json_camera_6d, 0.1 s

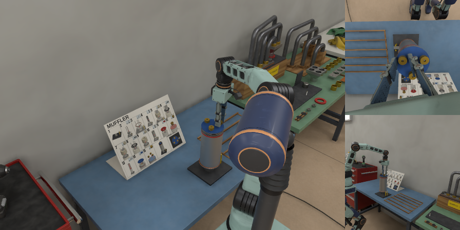R 222 23 1435, 1 82 57, -53 48 -69, 33. Base. Camera 1144, 0 -82 -57
{"arm": {"position": [0.222, 0.023, 1.435], "rotation": [0.845, 0.301, -0.442, -0.535, 0.484, -0.693], "gripper": 0.033}, "base": [0.000, 0.000, 0.000]}

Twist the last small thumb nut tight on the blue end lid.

{"arm": {"position": [0.221, 0.023, 1.435], "rotation": [0.845, 0.301, -0.442, -0.535, 0.484, -0.692], "gripper": 0.013}, "base": [0.000, 0.000, 0.000]}
